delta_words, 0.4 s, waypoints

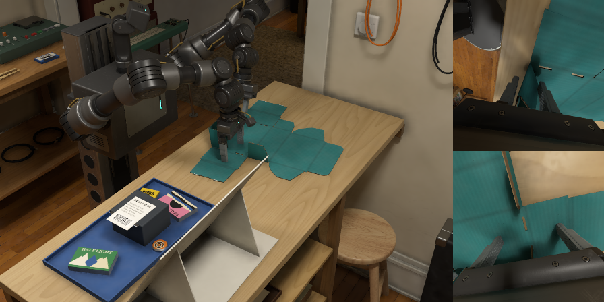R 8 1014 1502, 5 100 -2, -45 0 -89, 110. L 25 995 1695, -15 94 -31, 89 0 -45, 40. Base. Camera 1879, -1 56 83, 100 1 0

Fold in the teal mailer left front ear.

R right 1 down 11 near 1 tipaway 0 open 1 L right 6 down 2 away 20 open 32 B500500500
